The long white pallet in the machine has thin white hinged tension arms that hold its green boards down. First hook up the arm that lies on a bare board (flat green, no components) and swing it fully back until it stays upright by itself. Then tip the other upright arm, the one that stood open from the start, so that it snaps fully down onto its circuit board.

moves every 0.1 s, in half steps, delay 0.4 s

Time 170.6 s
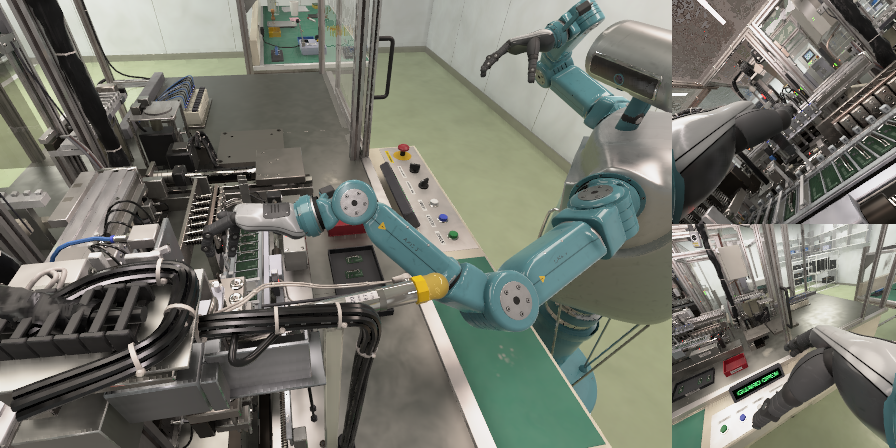C541 R612576481455564438420503560096t515488623i521606624m504606625e679593545 L460607352442581491580559513000t548415580i518454624m504419625e567617335

hold
hold
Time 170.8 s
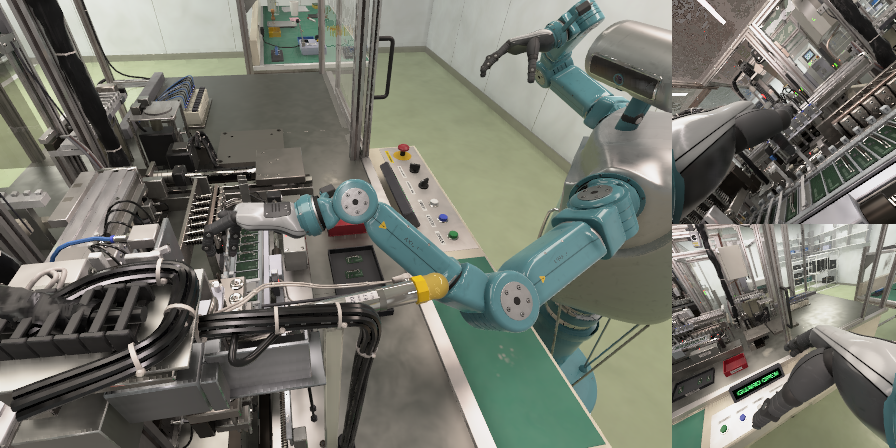C541 R612576481455564438420503560096t515488623i521606624m504606625e679593545 L461606352442581491580559513000t548415581i517453624m504419625e567616334

L494498481
L489496462
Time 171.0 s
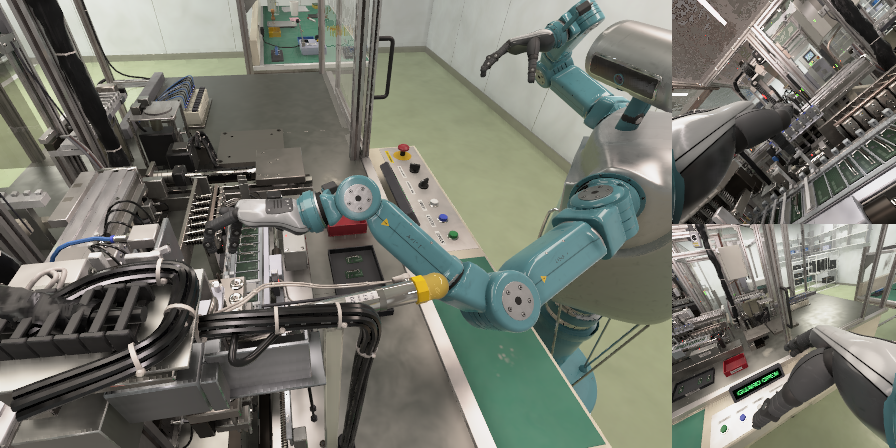C541 R612576480455564438420503560096t515488623i521606624m504606625e679593545 L461605352442581491580559513000t548415581i517452625m504419625e567616334

L485498449
L482504449t499500499
